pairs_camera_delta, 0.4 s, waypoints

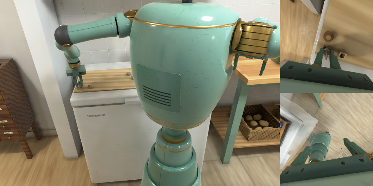R 536 -115 1048, 4 85 52, 81 28 -51, 110. L -380 -55 1321, 4 85 52, 99 -12 12, 21. Base. Camera 673, -4 -85 -52

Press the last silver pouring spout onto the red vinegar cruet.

R: position x=+0 y=+0 z=+0 | L: position x=+0 y=-10 z=-6 rotation rx=-0.6 ry=-0.3 rz=-0.5 grip=-21 | base forward=+0 left=+0 turn_left=+0.0
